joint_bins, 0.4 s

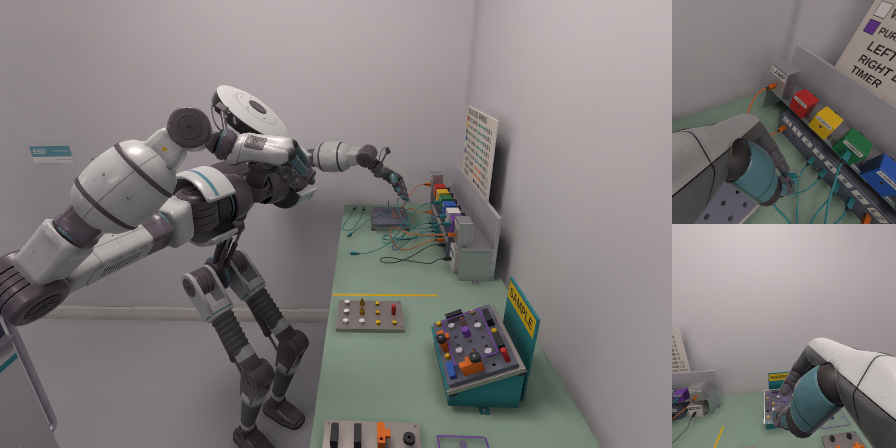R joints 114 80 -35 133 105 -65 61, 495 -205 524, 11 62 -78, 96 15 25, 9, tips 21 37 153, 23 79 155, 9 54 92. L joints 129 144 -94 131 69 -59 102, 303 714 168, 66 -25 -71, 1 -94 34, 0, tips 23 -45 153, 24 -73 155, 9 -56 79. Torso joints 391. Base. Camera 1070 -854 786, -55 74 -40, 81 58 -4

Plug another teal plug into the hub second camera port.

127 128 128 128 128 129 128 20 128 128 128 128 128 128 128 128 128 148 118 98 131 60 109 210 0 128 128 128 128 128 128 128 128 128 129 128 128 128
